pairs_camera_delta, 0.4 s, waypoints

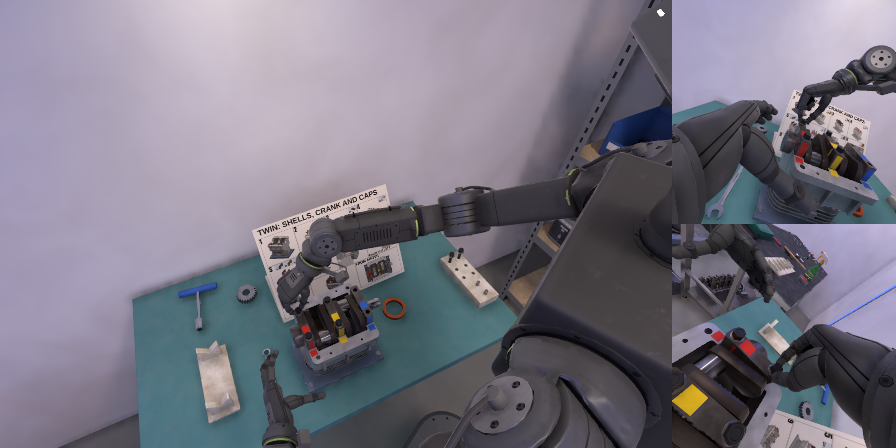R -91 198 855, 4 70 72, -85 40 -34, 2, tips 12 30 105, 15 51 106, 6 37 59, -8 35 52, -18 34 47. L -75 308 751, 52 -33 79, 79 54 -30, 81, tips 12 25 95, 18 -104 95, 3 -104 96, -10 -104 93, -24 -101 75. Base. Camera 976, -4 -70 -72

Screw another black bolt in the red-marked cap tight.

R: position x=+0 y=+0 z=+0 grip=+4 thumb thumb_x=+4 thumb_y=-4 thumb_z=+0 index index_x=-3 index_y=+3 index_z=+0 middle middle_x=+0 middle_y=+0 middle_z=-1 ring ring_x=+0 ring_y=+0 ring_z=-1 little little_x=+0 little_y=+0 little_z=+0 | L: position x=+0 y=+0 z=+0 thumb thumb_x=+1 thumb_y=+1 thumb_z=-1 index index_x=+0 index_y=+0 index_z=+0 middle middle_x=+0 middle_y=-1 middle_z=+0 little little_x=+0 little_y=+0 little_z=+1 | base forward=+0 left=+0 turn_left=+0.0
